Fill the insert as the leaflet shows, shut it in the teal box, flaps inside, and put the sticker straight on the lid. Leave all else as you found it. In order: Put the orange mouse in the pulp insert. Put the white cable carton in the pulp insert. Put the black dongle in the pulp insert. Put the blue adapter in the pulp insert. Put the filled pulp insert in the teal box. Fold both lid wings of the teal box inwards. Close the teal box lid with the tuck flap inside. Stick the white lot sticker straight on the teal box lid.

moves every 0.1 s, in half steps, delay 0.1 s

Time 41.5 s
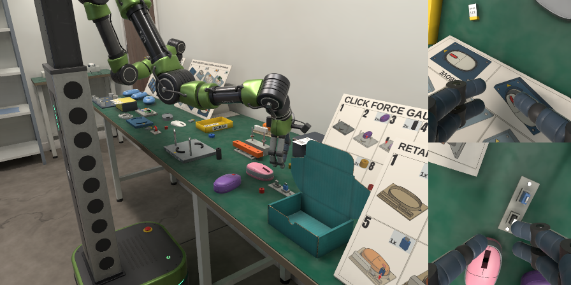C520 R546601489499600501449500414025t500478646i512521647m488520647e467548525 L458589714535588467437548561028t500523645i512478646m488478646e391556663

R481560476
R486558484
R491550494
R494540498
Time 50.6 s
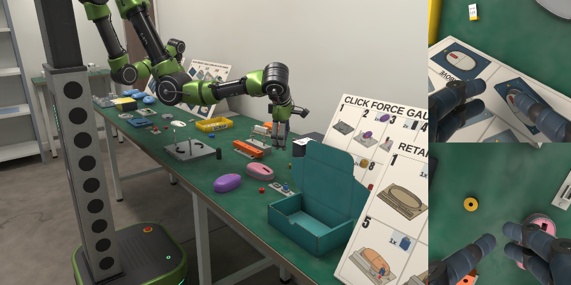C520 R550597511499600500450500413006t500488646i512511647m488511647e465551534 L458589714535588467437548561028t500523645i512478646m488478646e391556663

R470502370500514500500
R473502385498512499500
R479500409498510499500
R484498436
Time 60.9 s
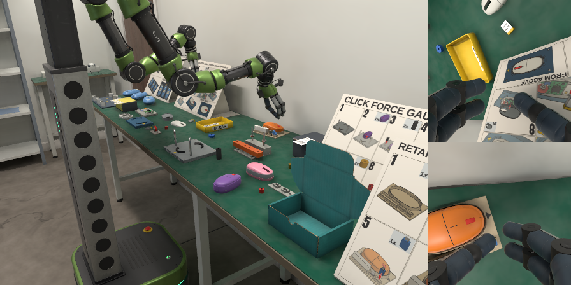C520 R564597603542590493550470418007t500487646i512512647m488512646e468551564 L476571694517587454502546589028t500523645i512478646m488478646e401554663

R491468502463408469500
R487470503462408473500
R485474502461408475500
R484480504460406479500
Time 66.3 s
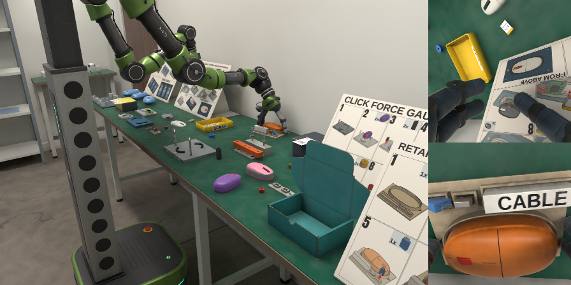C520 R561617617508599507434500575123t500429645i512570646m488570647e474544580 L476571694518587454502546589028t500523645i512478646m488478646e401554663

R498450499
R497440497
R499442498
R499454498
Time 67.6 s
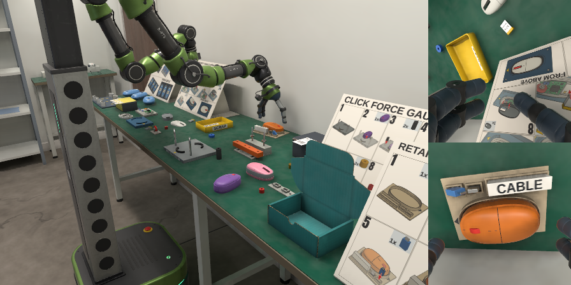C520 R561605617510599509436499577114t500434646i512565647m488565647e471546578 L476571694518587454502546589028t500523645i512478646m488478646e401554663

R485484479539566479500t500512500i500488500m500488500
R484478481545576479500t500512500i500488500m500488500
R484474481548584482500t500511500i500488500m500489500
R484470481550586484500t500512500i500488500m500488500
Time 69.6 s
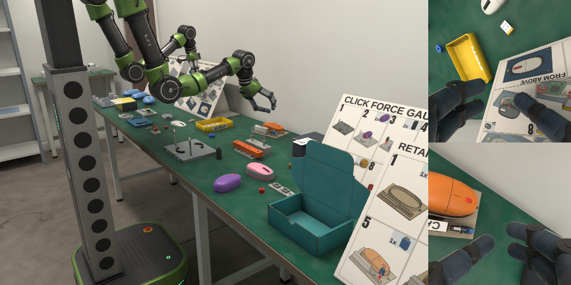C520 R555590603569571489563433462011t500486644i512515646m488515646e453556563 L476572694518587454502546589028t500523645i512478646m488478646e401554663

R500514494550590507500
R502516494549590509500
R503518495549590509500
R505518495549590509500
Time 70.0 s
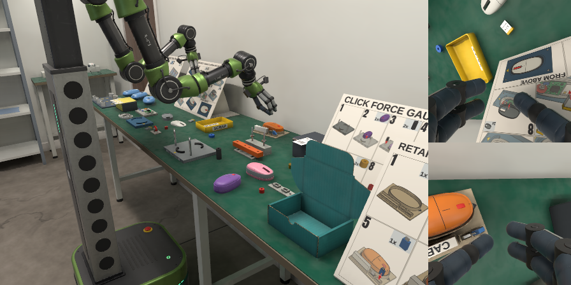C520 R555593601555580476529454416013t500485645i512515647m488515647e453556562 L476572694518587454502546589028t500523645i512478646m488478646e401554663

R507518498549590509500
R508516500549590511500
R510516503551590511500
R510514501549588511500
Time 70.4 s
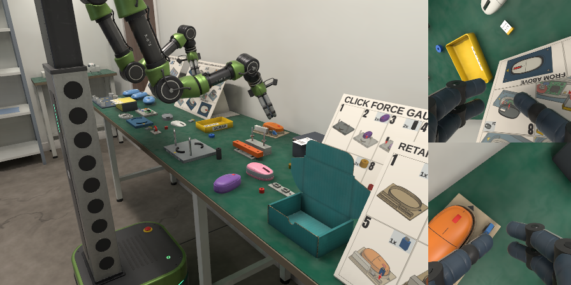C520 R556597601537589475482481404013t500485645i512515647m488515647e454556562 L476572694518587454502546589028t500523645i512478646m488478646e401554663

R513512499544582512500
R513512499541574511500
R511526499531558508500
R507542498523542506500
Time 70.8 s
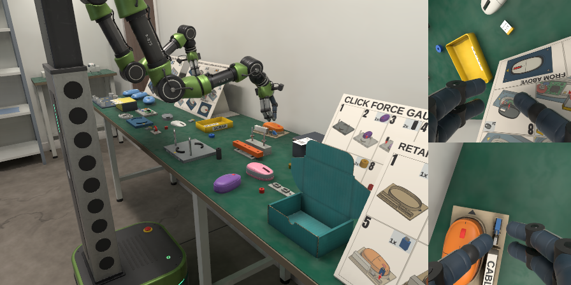C520 R558599601521597486440501420013t500485645i512515647m488515647e456555562 L476572694518587454502546589028t500523645i512478646m488478646e401554663

R502550499512524503500
R501546498
R498530499
R498514499
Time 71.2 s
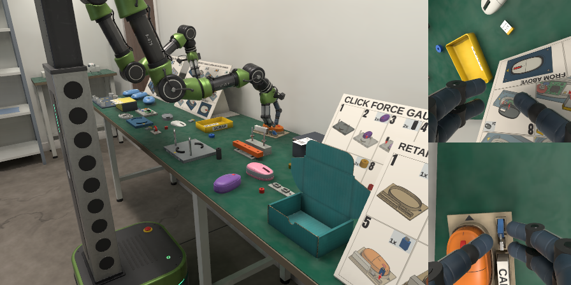C520 R559606601516598492426506433013t500485645i512515647m488515647e457555562 L476572694518587454502546589028t500523645i512478646m488478646e401554663

hold
hold
hold
R498506499
R498514499
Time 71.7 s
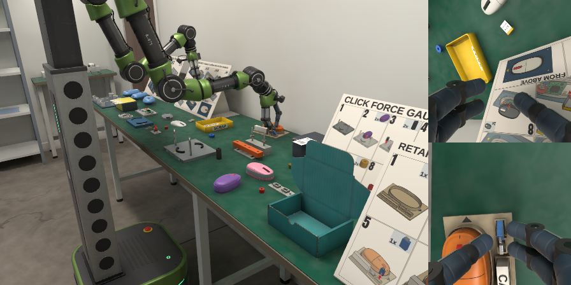C520 R559609601516598492426507434013t500485645i512515647m488515647e456555562 L476572694518587454502546589028t500523645i512478646m488478646e401554663

R498522501499500502500
R499524502499502502500
R499522502
R499520502
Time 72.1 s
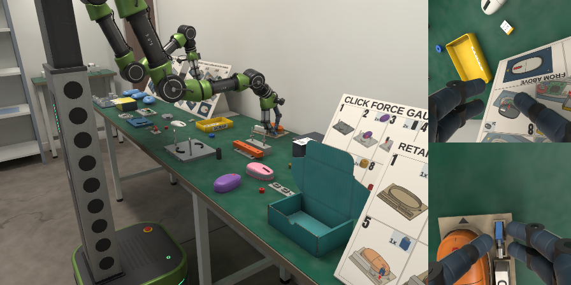C520 R559611601516598491426506434013t500485645i512515647m488515647e457555562 L476572694518587454502546589028t500523645i512478646m488478646e401554663

hold
R498506499500500500500
hold
hold
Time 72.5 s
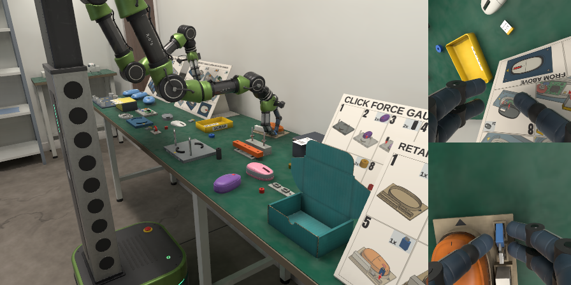C520 R559615601515598491425506434013t500485645i512515647m488515647e457555562 L476572694518587454502546589028t500523645i512478646m488478646e401554663

hold
R499498498t500505500i500494500m500494500
hold
Rt500505500i500494500m500494500
Rt500505500i500493499m500494499
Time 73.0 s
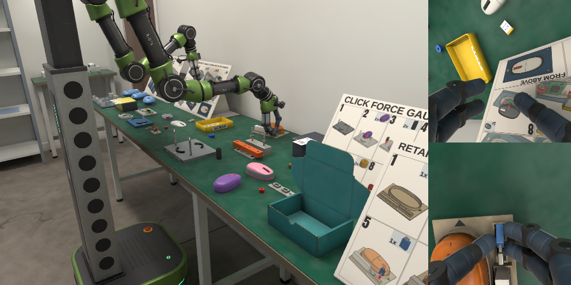C520 R559615601515598491425506434005t500488646i512511647m488511647e457555562 L476572694518587454502546589028t500523645i512478646m488478646e401554663

Rt500502499i500497499m500498499
Rt500505498i500496498m500496498
Rt500506497i500495498m500495498
Rt500507497i500494498m500494498
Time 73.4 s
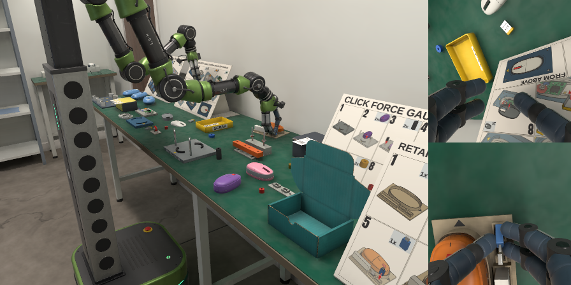C520 R559615601515598491425506434003t500489646i512510647m488509647e457555562 L476572694518587454502546589028t500523645i512478646m488478646e401554663

hold
Rt500506498
hold
hold
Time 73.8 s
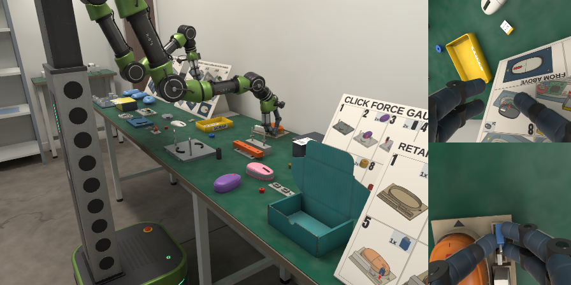C520 R559615601515598491425506434002t500490645i512509647m488509647e457555562 L476572694518587454502546589028t500523645i512478646m488478646e401554663

R499488498
R499478498501500502500
R501476496508498510500
R503480495515498521500
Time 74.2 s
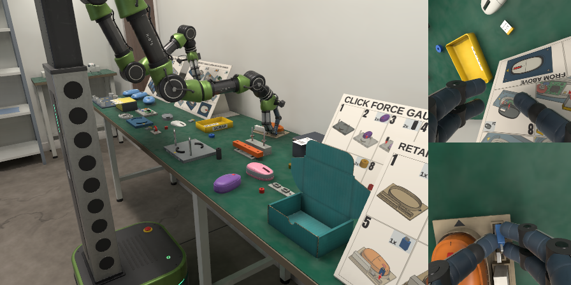C520 R559613601514599492425505434001t500491645i512508647m488509647e457555562 L476572694518587454502546589028t500523645i512478646m488478646e401554663

R505490495521496528500
R508496494526496534500
R508496494528496536500
R508496492528496536500
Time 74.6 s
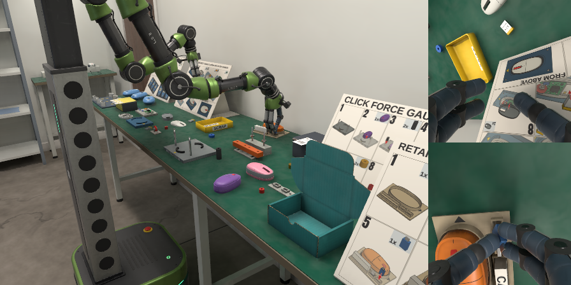C520 R560612601501600501426502433000t500491645i512507647m488508647e463553562 L476572694518587454502546589028t500523645i512478646m488478646e401554663

R506496491528496536500
R506498491528496536500
R506498493530496537500
R506498493528496534500
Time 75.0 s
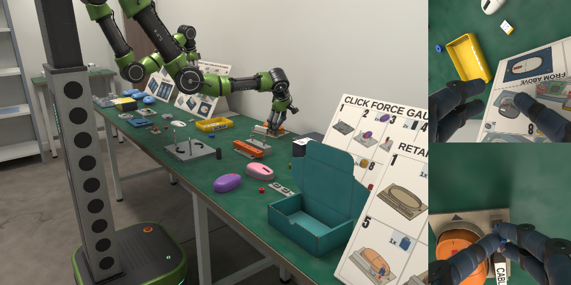C520 R561612600481597517427497432000t500491645i512507647m488508647e474548561 L476572694518587454502546589028t500523645i512478646m488478646e401554663

R506498493527496532500
R504498493522498527500
hold
R499496498506500508500
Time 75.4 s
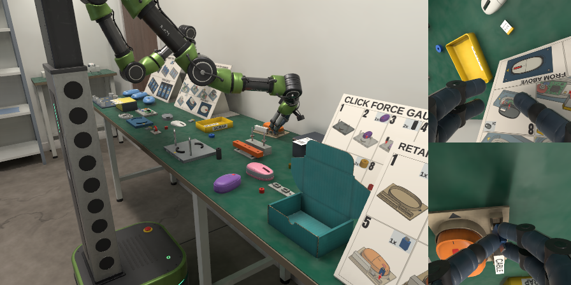C520 R562612599462587532429495429000t500491645i512507647m488508647e486540559 L476572694518587454502546589028t500523645i512478646m488478646e401554663

hold
hold
R498498501
Rm500494497
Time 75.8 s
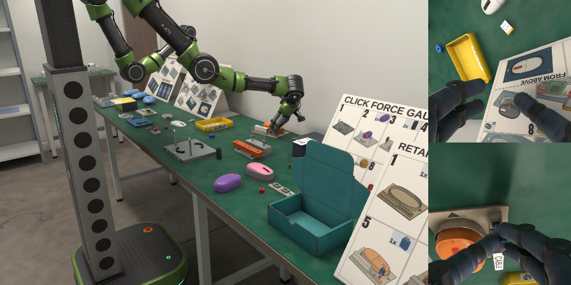C520 R562611599460585533430494429000t500491645i512507647m488508647e489539558 L476572694518587454502546589028t500523645i512478646m488478646e401554663

R499498498
R498498493 B500500502
R498498485500502500500 B500500505
R498498477500504500500 B500500508
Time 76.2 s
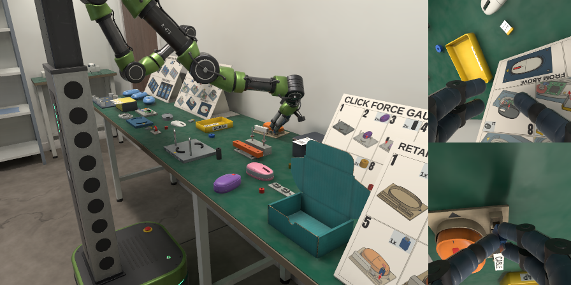C520 R562611599460585533430494429000t500491645i512507647m488508646e489539558 L476572695518587454502546589028t500523645i512478646m488478646e400554663

R500498469500506500500 B500500511
R500498461500506500500 B500500513
R500498454500508500500 B500500515
R500498446500508500500 B500500517
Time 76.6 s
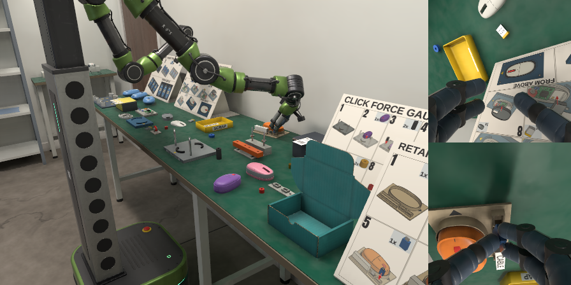C520 R562611600459585533430494429000t500491645i512507647m488508646e489540560 L472572698519587455499546589028t500523645i512478646m488478646e398554663

R501498440500510500500 B500500519
R500498436500510500500 B500500520
R500498432500510500500 B500500521
R501498428500510500500 B500500522
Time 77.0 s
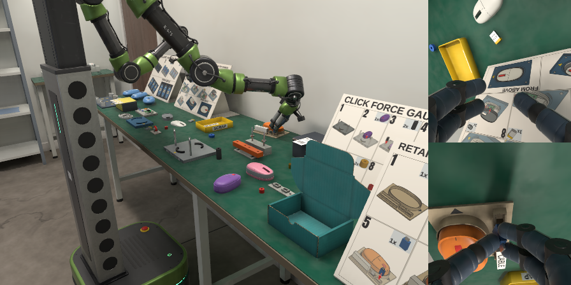C520 R562612601459585533430494428000t500491645i512507647m488508646e488541561 L465572703522587456493546588028t500523645i512478646m488478646e394554664

R501496426500512500500 B500500523
R501498426500512500500 B500500523
R502498424500512500500 B500500523
R501498426500512500500 B500500522
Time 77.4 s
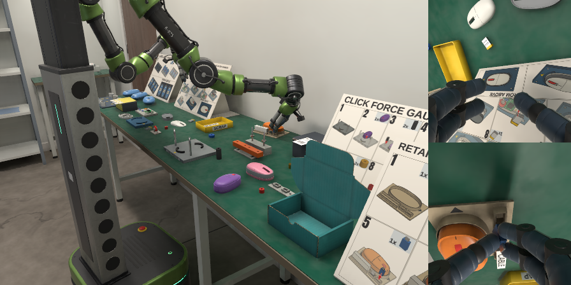C520 R562611601459585533431494428000t500491645i512507647m488508646e488543563 L457572708525587458487546588028t500523645i512478646m488478646e389554665

R501498428500512500500 B500500522
R500498430498510499500 B500500521
R503498435498510499500 B500500519
R502498438498510499500 B500500518
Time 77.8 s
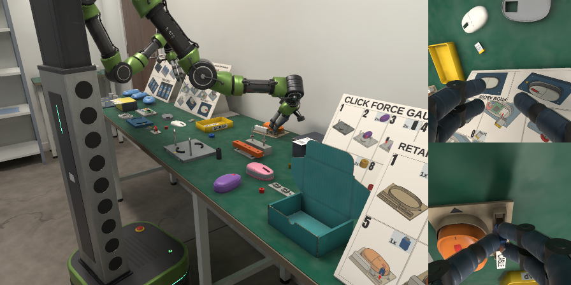C520 R562611601459585533431494428000t500491645i512507647m488508646e487545565 L449572712528587460482546587028t500523645i512478646m488478646e384554665

R500498446500508500500 B500500516
R500498452500508500500 B500500514
R501498459500506500500 B500500511
R501498467500506500500 B500500509
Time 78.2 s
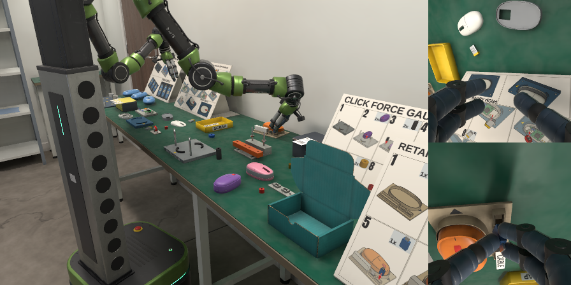C520 R562611600459585533430494428000t500491645i512507647m488508646e487546567 L444572715529587461478546586028t500523645i512478646m488478646e380554664

R498498475 B500500507
R498498483
hold
hold
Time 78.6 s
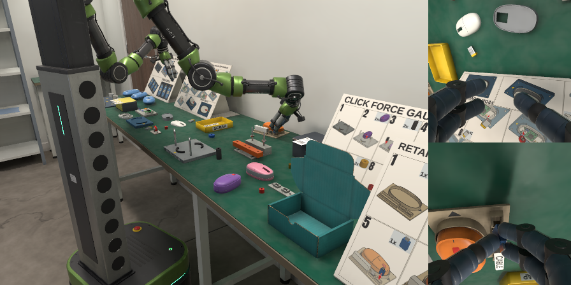C520 R562611599459585533430494429000t500491645i512507647m488508646e487546567 L441572716530587461476546585028t500523645i512478646m488478646e378554664

hold
hold
R499498502498490499500
R499498502496480501500
R501498504493472502500
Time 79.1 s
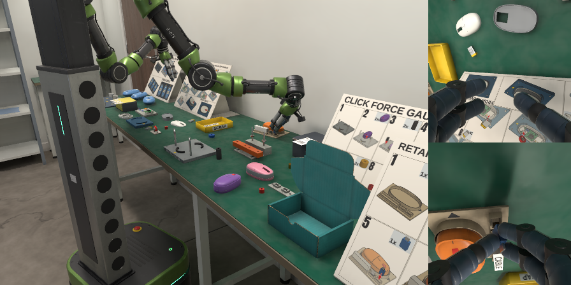C520 R562612599459585532431494428000t500491645i512507647m488508646e487546567 L441572716530587461476546585028t500523645i512478646m488478646e378554664

R501498504493468502500
R503496505493466502500
R501496502493466502500
R501496502493468502500
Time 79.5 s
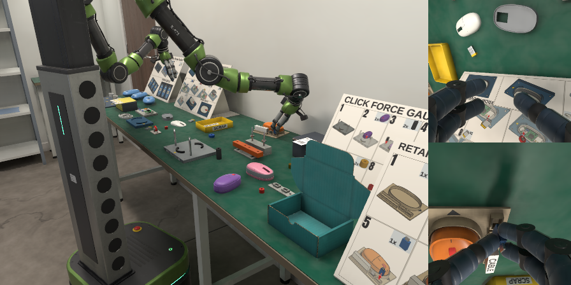C520 R562612599454586523442491419000t500491645i512507647m488508646e494542569 L441572716530587461476546585028t500523645i512478646m488478646e378554664

R499498502493472502500
R499498502496482501500
hold
hold
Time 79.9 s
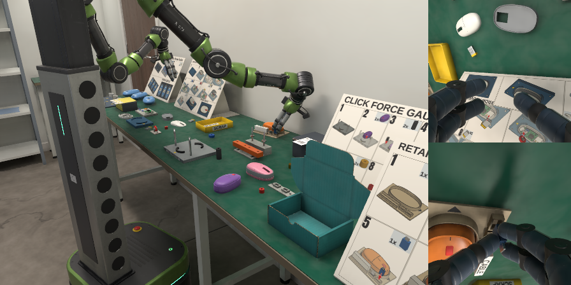C520 R563612599450586512457487411000t500491645i512507647m488508646e501536571 L441572716530587461476546585028t500523645i512478646m488478646e378554664

hold
hold
Rt500505498m500495499
R498496501
hold
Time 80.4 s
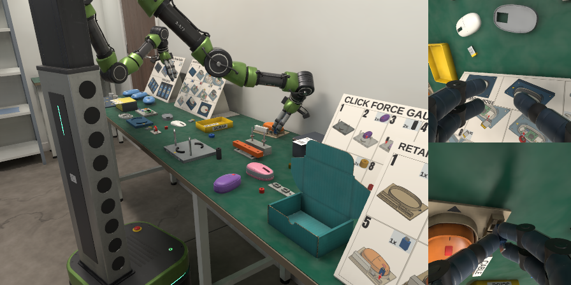C520 R563612599449586510459486410000t500491645i512507647m488508647e501536571 L441572716530587461476546585028t500523645i512478646m488478646e378554664

R495496503
hold
hold
hold
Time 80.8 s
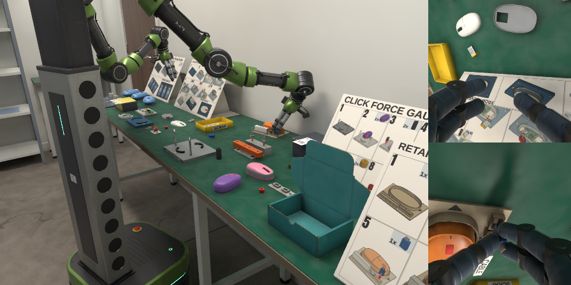C520 R563612600449586510459486410000t500492645i512507647m488508647e501536571 L441572716530587461476546585028t500523645i512478646m488478646e378554664

hold
R496498499
R496500499
R496502499
R496504499
R498506499
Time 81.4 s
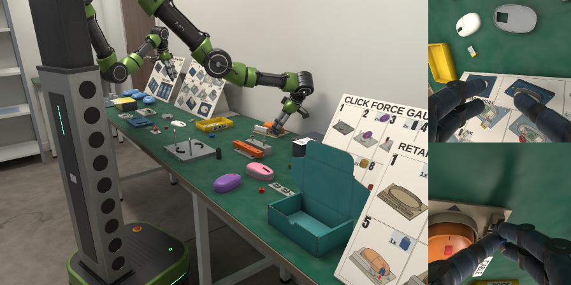C520 R563612600449586510459486410000t500492645i512507647m488508647e501536571 L441572716530587461476546585028t500523645i512478646m488478646e378554664

R498508499
R498508499
R498508499
hold
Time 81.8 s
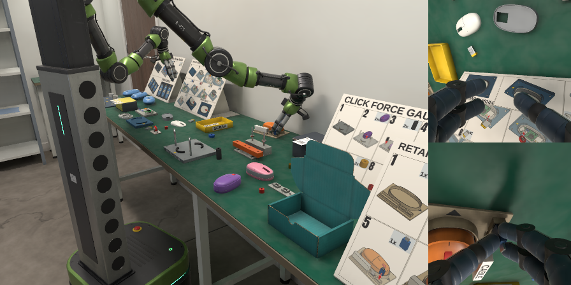C520 R563613600449585510459486410000t500492645i512507647m488508647e502535571 L441572716530587461476546585028t500523645i512478646m488478646e378554664

R498504499
Ri500497499m500494497
hold
hold
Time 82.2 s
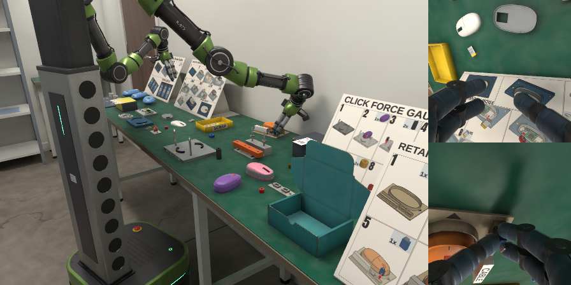C520 R563614600449586510459486410000t500491645i512507647m488508647e502535571 L441571716530587461476546585028t500523645i512478646m488478646e378554664

R496500501t500503499i500498499m500496498
Rt500501500i500499500m500499500
Rt500499500i500501500m500501500
R494500498t500498500i500502500m500502500
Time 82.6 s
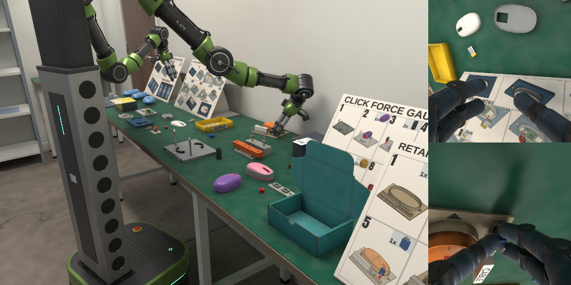C520 R563614600449586510459486410000t500491645i512507647m488509647e502535571 L441572716530587461476546585028t500523645i512478646m488478646e378554664

Rt500497500i500504500m500503500
Rt500496500i500505500m500504500
Rt500495500i500508501m500505500
Ri500507501
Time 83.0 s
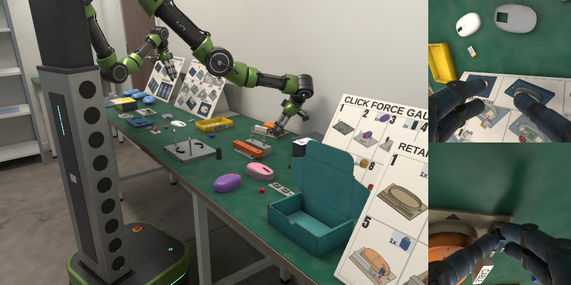C520 R563615600449586510459486410007t500487645i512511646m488512647e502535571 L441572716530587461476546585028t500523645i512478646m488478646e378554664

Rt500498500i500504500
Ri500501500
Ri500499500
R498498499
R497498497
Rt500499501m500499500
hold
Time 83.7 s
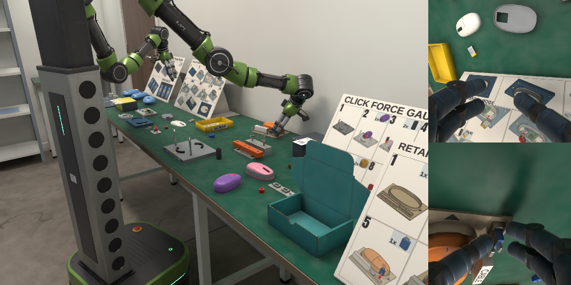C520 R563615599449586510459486410013t500485645i512515647m488515647e502535571 L441572716530587461476546585028t500523645i512478646m488478646e378554664

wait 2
R500484500t500500499
R502466499
R502442492499496496500
R498430483500488492500
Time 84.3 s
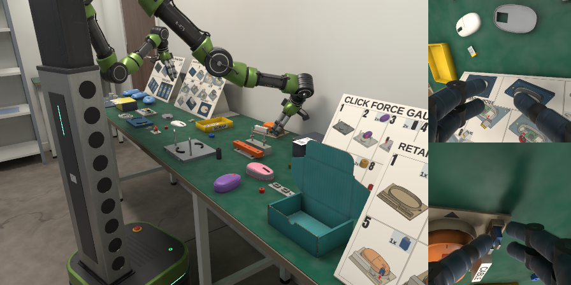C520 R563613599449586510459486410013t500484645i512515647m488514647e502536571 L441572716530587461476546585028t500523645i512478646m488478646e378554664

R493442473498466477500
R488466466498442462500
R489486464496424451500
R495496465497414448500
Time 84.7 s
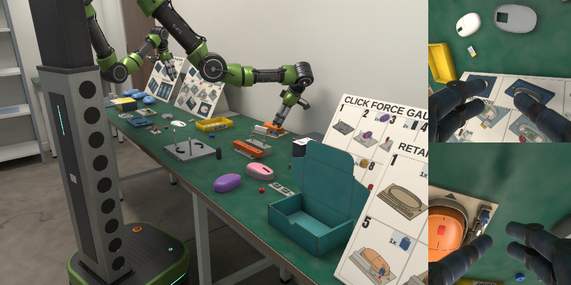C520 R563604595458591502472489404013t500484645i512515647m488514647e495541571 L441571716530587461476546585028t500523645i512478646m488478646e378554664

R503500472495410447500
R511502476495408449500
R519504484494406453500
R523504492493406457500
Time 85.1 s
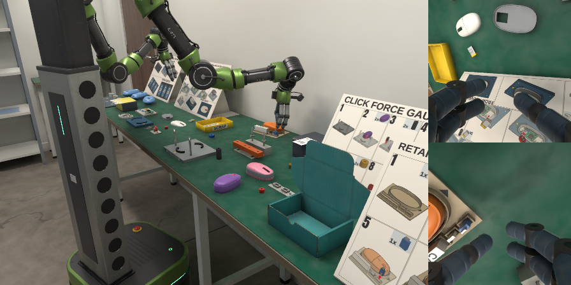C520 R564604590491599486519488402013t500484645i512515647m488514647e486547571 L441572716530587461476546585028t500523645i512478646m488478646e378554664

R527504499490404460500
R530504506489402462500
R528504510486400465500
R525504515485400471500
